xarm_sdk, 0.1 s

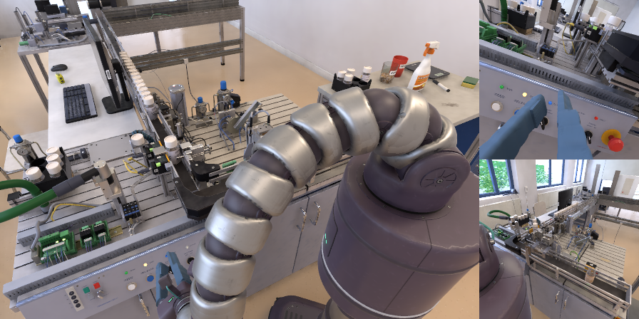R 562 122 828, 67 -68 -31, -51 -72 48, 24. Camera 219 498 1604, 24 -73 -64, -95 -31 -1
arm.set_servo_cartesian([562.1, 121.9, 827.5, 122.8, -55.5, 16.7])
arm.set_gripper_position(173)

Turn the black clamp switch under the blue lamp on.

arm.set_servo_cartesian([562.0, 122.5, 805.5, 122.8, -55.6, 16.7])
